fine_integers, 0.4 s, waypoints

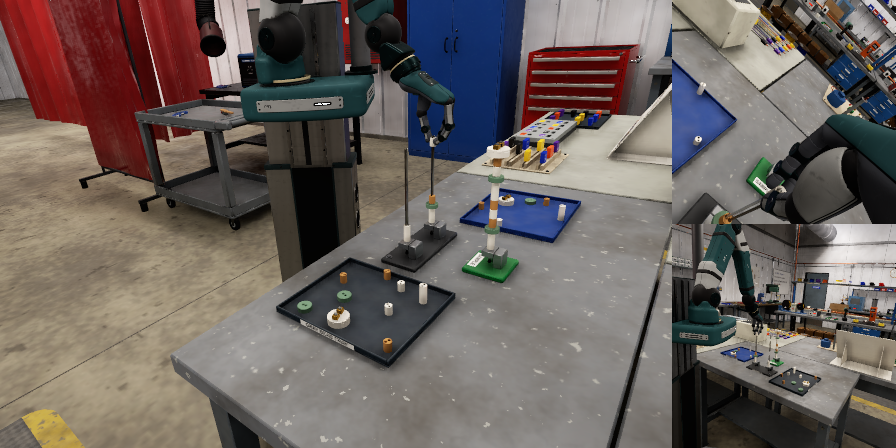R 217 355 244, -3 -1 -100, 47 88 -2, 5, tips 16 35 124, 21 53 125, 4 56 125. Base. Camera 1149 316 473, -89 -18 -42, -16 98 -8
21662,35524,24421,-7499,-30240,246,519,1586,3469,12435,2127,5338,12543,404,5638,12526,0,0,0

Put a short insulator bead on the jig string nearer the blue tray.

21633,35571,24406,-7451,-30231,237,1280,1572,2971,12445,2139,5768,12532,393,6063,12517,26,0,3
